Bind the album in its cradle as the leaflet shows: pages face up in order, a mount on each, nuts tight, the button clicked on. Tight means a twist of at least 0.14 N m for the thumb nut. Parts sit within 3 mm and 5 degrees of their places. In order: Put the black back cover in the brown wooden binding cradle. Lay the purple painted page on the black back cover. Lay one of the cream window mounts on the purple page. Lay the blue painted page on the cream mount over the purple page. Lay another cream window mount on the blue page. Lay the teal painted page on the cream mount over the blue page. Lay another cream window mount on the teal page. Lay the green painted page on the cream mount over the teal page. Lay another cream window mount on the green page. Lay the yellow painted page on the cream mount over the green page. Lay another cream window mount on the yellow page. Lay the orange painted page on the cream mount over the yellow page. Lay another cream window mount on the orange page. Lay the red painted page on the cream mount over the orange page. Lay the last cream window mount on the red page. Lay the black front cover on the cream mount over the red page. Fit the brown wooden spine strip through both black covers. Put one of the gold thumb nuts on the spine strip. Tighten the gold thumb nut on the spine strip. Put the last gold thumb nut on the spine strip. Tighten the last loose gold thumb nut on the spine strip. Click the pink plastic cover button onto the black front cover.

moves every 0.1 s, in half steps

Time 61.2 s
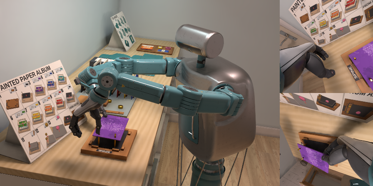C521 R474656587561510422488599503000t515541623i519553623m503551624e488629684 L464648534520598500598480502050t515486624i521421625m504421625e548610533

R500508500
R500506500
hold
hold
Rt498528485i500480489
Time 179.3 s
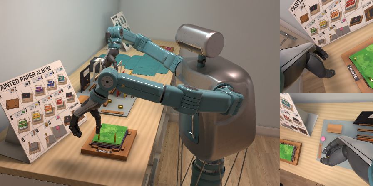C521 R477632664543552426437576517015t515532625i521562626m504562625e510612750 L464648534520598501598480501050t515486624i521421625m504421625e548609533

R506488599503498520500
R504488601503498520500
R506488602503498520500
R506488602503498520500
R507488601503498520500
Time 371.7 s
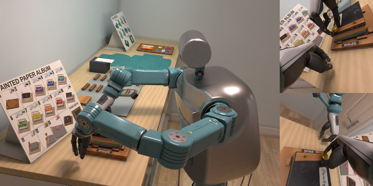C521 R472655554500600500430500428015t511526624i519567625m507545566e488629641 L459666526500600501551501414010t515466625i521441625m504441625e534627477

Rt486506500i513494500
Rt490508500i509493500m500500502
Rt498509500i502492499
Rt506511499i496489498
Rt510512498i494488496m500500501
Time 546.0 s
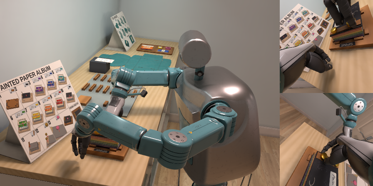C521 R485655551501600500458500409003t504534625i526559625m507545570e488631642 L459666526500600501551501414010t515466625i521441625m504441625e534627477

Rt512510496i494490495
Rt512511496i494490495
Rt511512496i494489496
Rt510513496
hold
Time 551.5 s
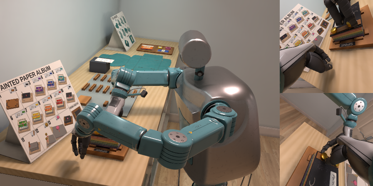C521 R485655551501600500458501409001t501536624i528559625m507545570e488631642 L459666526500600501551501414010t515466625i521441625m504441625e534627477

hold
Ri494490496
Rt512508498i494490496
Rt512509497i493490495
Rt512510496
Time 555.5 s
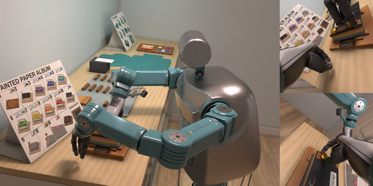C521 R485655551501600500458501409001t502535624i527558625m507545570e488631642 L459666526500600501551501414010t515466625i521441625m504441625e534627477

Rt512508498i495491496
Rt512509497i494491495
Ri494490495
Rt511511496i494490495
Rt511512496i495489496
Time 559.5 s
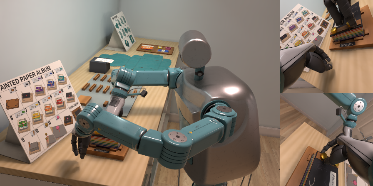C521 R485655551501600500458500409003t504534625i527559625m507545570e488631642 L459666526500600501551501414010t515466625i521441625m504441625e534627477

Rt511509497i494490496
Rt512510496i494490495
Rt512511496i495489496
Rt511513496i495489496
Rt510514496
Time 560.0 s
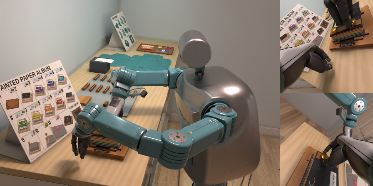C521 R485655551501600500458501409009t510530625i519563625m507545570e488631642 L459666526500600501551501414010t515466625i521441625m504441625e534627477

Rt505501500i496501500
Rt503498499i498503499
Rt502496499i499505499
Rt500497499i502503499
Rt494500500i507501500
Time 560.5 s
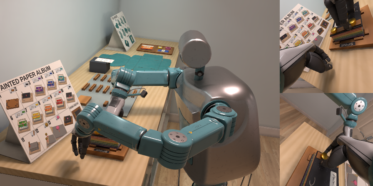C521 R485655551501600500458501409015t514526624i516567624m507545570e488631642 L459666526500600501551501414010t515466625i521441625m504441625e534627477

Rt488504500i512497500
Rt486507500i513494500
Rt491508500i509493500
Rt499509500i501491500
Rt507512499i495488498
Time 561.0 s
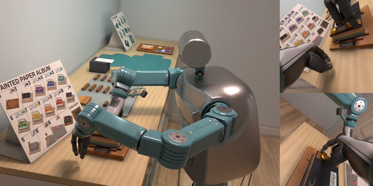C521 R485655551501600500458501409004t500533624i530560625m507545570e488631642 L459666526500600501551501414010t515466625i521441625m504441625e534627477

Rt510513498i493487496
Rt511508499i494490496
Rt511508499
Rt511508498i494491496
Rt511509498
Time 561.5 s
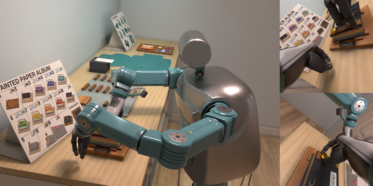C521 R485655551501600500458501409004t504534625i526560625m507545570e488631642 L459666526500600501551501414010t515466625i521441625m504441625e534627477

Rt512510497i494490496
Rt512511497i494489496
Rt513512496
Ri496488496
hold
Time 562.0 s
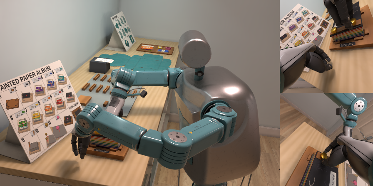C521 R485655551501600500458501409009t512530625i517563625m507545570e488631642 L459666526500600501551501414010t515466625i521441625m504441625e534627477

Rt503499499i498501499
Rt501496499i499504499
Ri500505499
Rt496498500i505503500
Rt490502500i510499500
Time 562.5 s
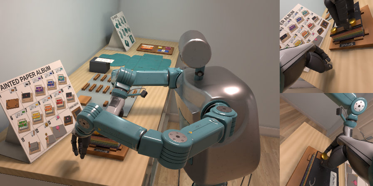C521 R485655551501600500458501409015t514526624i515567624m507545570e488631642 L459666526500600501551501414010t515466625i521441625m504441625e534627477

Rt486506500i513495500
Rt488507500i511493500
Rt496509500i505492500
Rt505511499i498489498
Rt510513499i493487497
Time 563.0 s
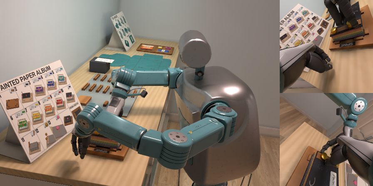C521 R485655551501600500458501409002t501535624i530559625m507545570e488631642 L459666526500600501551501414010t515466625i521441625m504441625e534627477

Rt512509499
Ri494490497
Ri495490496
Rt511508498i494490496
Rt512509497i494490495
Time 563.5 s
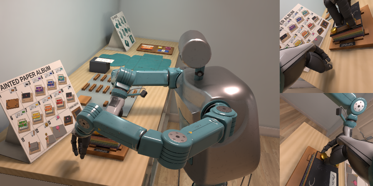C521 R485655551501600500458500409004t504534625i526561626m507545570e488631642 L459666526500600501551501414010t515466625i521441625m504441625e534627477

Rt513510496i494489495
Rt512511496i495488495
Rt511512496i495488495
Rt510513496i497487496
Rt504499500i497500500
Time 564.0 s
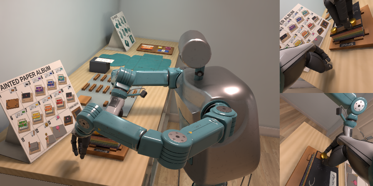C521 R485655551501600500458501409009t512531624i516563625m507545570e488631642 L459666526500600501551501414010t515466625i521441625m504441625e534627477

Rt503497500i500503500
Rt502495500i500504500
Rt499497500i503503500
Rt493500500i508500500
Rt487504500i512496500
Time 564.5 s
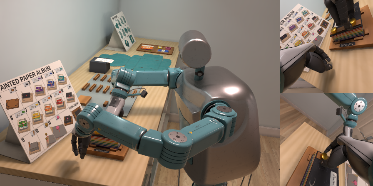C521 R485655551501600500458501409015t512526624i518567625m507545570e488631642 L459666526500600501551501414010t515466625i521441625m504441625e534627477

Rt487507500i513494500
Rt492508499i507493499
Rt501510499i500491498
Rt508512499i494488497
Rt510513498i493487496
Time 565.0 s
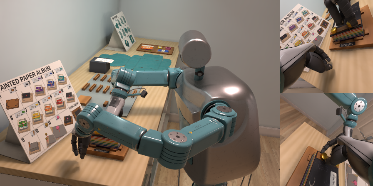C521 R485655551501600500458501409002t501535624i529559625m507545570e488631642 L459666526500600501551501414010t515466625i521441625m504441625e534627477

Rt511508499i494490497
Rt512508499
Ri495490496
Rt512508498i495490496
Rt512509497i494489495
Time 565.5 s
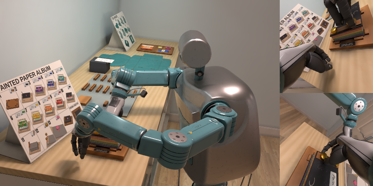C521 R485655551501600500458500409004t505534625i525561626m507545570e488631642 L459666526500600501551501414010t515466625i521441625m504441625e534627477

Rt512510496i494489495
Rt511511496i494488495
Rt510513496
Ri498487496
Rt502498500i499502500
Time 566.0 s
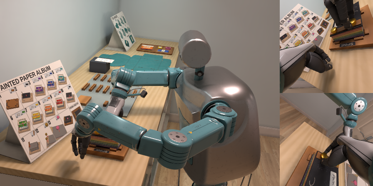C521 R485655551501600500458501409009t514530625i516563625m507545570e488631642 L459666526500600501551501414010t515466625i521441625m504441625e534627477

Rt501495500i500505500
Rt499496500i501504500
Rt494498500i505502500
Rt488502500i510498500
Rt486506500i514494500
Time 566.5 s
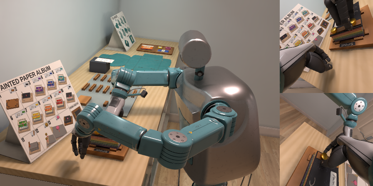C521 R485655551501600500458501409015t510526625i520567625m507545570e488631642 L459666526500600501551501414010t515466625i521441625m504441625e534627477

Rt489508500i510493500
Rt497509499i503491499
Rt506512499i496489498
Rt510513498i493487496
Rt511508499i494490497
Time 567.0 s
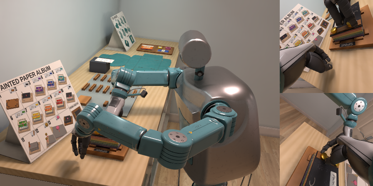C521 R485655551501600500458501409000t501536624i528558625m507545570e488631642 L459666526500600501551501414010t515466625i521441625m504441625e534627477

Rt512507499i495491497
Ri495491496
Rt512508498i495491496
Rt512509497i494490495
Rt512510496i494490495
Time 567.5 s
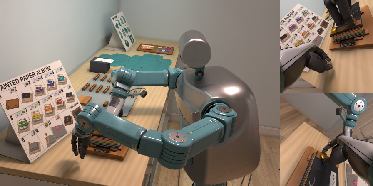C521 R485655551501600500458501409006t507532625i524561625m507545570e488631642 L459666526500600501551501414010t515466625i521441625m504441625e534627477

Rt511512496i494489496
Rt510513496
Rt509514496i498488496
Rt503500500i498501500
Rt502497500i499504500
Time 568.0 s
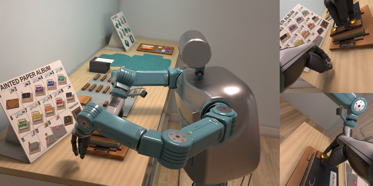C521 R485655551501600500458501409010t514529625i516563625m507545570e488631642 L459666526500600501551501414010t515466625i521441625m504441625e534627477

Rt500496500i499505500
Rt497498499i503503499
Rt491501499i509500500
Rt487505499i513495500
R500502500t487507500i512493500
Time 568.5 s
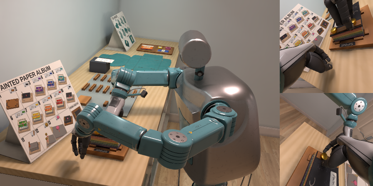C521 R485655551501600500458501409013t507528624i524566625m507545570e488631642 L459666526500600501551501414010t515466625i521441625m504441625e534627477

Rt494508500i506492499
Rt502510499i498490498
Rt509513499i493488497
Rt512509499
hold
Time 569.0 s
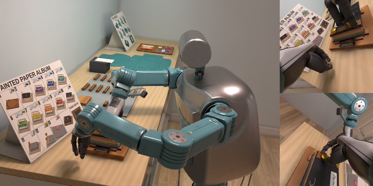C521 R485655551501600500458501409001t502535624i527559625m507545570e488631642 L459666526500600501551501414010t515466625i521441625m504441625e534627477

Rt512508499
R500500500t511509498i495491496
Rt511509497i494490496
Rt511510497i493490496
Rt511511496
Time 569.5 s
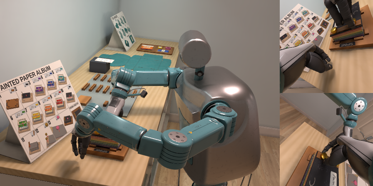C521 R485655551501600500458501409006t507532625i524561625m507545570e488631642 L459666526500600501551501414010t515466625i521441625m504441625e534627477

Rt511513496i495489496
Rt510514496
Rt505500499i497501499
Rt503498499i499503499
Rt501496499i499505499
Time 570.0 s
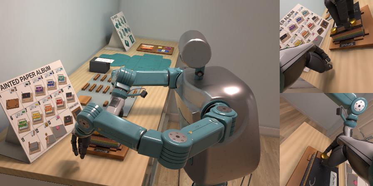C521 R485655551501600500458501409011t514528625i516564625m507545570e488631642 L459666526500600501551501414010t515466625i521441625m504441625e534627477

Rt499498500i501503500
Rt493500500i506501500
Rt488504500i512497500
Rt486507500i513494500
Rt491508500i509493500
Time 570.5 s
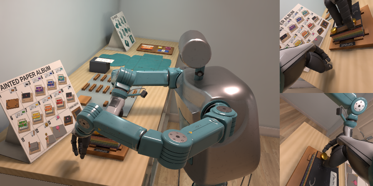C521 R485655551501600500458501409011t504529624i527565625m507545570e488631642 L459666526500600501551501414010t515466625i521441625m504441625e534627477

Rt499509499i501491499
Rt507512499i495488498
Rt510513498i493487496
Rt511508499i494490497
Rt511508499i495491497
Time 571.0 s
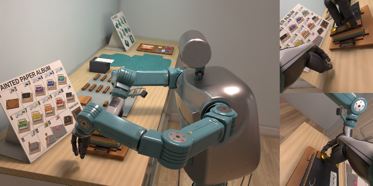C521 R485655551501600500458501409001t502535624i527559625m507545570e488631642 L459666526500600501551501414010t515466625i521441625m504441625e534627477

Rt511508499
Rt511509498i495491496
Rt511509497
Rt511510497i494490496
Rt511511497
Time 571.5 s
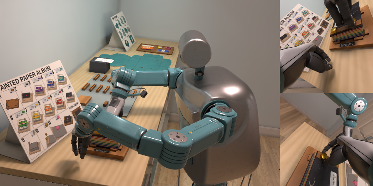C521 R485655551501600500458501409006t506532624i524561625m507545570e488631642 L459666526500600501551501414010t515466625i521441625m504441625e534627477

Rt511512497i496489496
Rt510513496
Rt503499499i498502499
Rt501496499i500505499
Rt500497500
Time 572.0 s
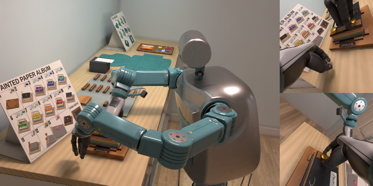C521 R485655551501600500458501409012t511528624i519565625m507545570e488631642 L459666526500600501551501414010t515466625i521441625m504441625e534627477

Rt496499500i504502500
Rt492502500i508498500
Rt489505500i510495500
Rt491506500i509494500
Rt497508500i502493500
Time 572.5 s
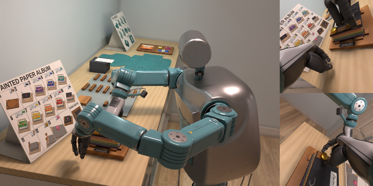C521 R485655551501600500458501409009t500530624i530563625m507545570e488631642 L459666526500600501551501414010t515466625i521441625m504441625e534627477

Rt505511499i496490498
Rt510513498i492487496
Rt512508499i494490497
hold
Ri496491497
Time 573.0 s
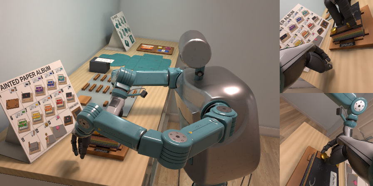C521 R485655551501600500458501409003t503535624i527559625m507545570e488631642 L459666526500600501551501414010t515466625i521441625m504441625e534627477

hold
Rt509509499
hold
Rt509509498i496490496
hold
